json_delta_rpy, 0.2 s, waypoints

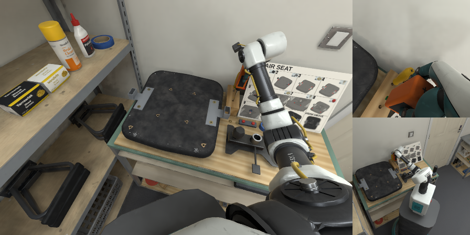R 522 -539 249, 0 0 -100, 82 -58 0, 36, tips 15 21 124, 24 72 125, 7 72 125, -10 43 56, -22 42 51. Base. Head -20 50. Camera 73 -32 677, 59 -22 -78, -34 -94 0

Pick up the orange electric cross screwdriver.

{"arm": {"position": {"x": 0.5, "y": 0.0, "z": 7.9}, "rotation": {"roll": -0.1, "pitch": -0.1, "yaw": 0.0}, "grip": 0.22, "thumb": {"thumb_x": 2.8, "thumb_y": 31.9, "thumb_z": -10.7}, "index": {"index_x": -2.0, "index_y": -17.8, "index_z": -4.9}, "middle": {"middle_x": -0.8, "middle_y": -16.9, "middle_z": -6.0}, "ring": {"ring_x": -0.1, "ring_y": 0.3, "ring_z": -0.2}, "little": {"little_x": 0.6, "little_y": -0.8, "little_z": 0.7}}, "base": {"forward": -0.1, "left": 0.2, "turn_left": 0.0}}
